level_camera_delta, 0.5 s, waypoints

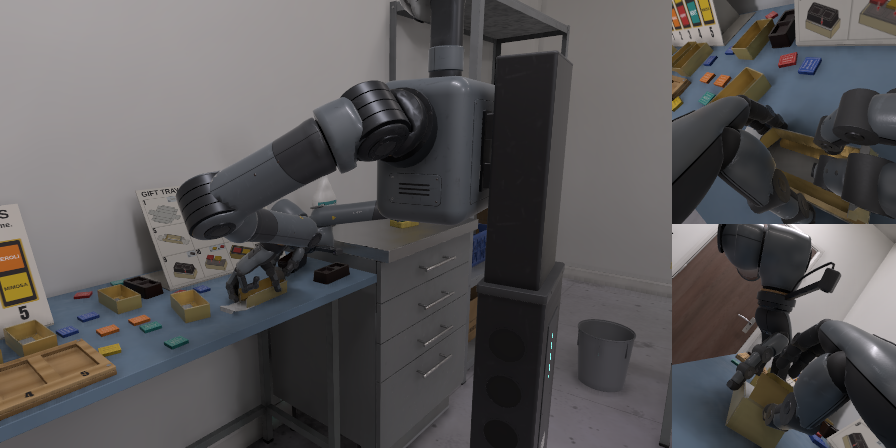R -164 365 1155, -47 61 -63, -35 -79 -50, 44, tips 17 16 123, 26 77 124, 6 77 124, -13 40 66. L -209 404 1088, 8 98 20, 98 -12 17, 90, tips 17 6 123, 28 -100 125, 6 -100 125, -13 -40 67. Base. Camera 1229, 0 21 98, 100 2 0

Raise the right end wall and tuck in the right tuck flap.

R499499500499500501497t500502501i500498500m500498500r500500500 L501505500500500498499t500500500i500500500m500501501r500500500 B500500500
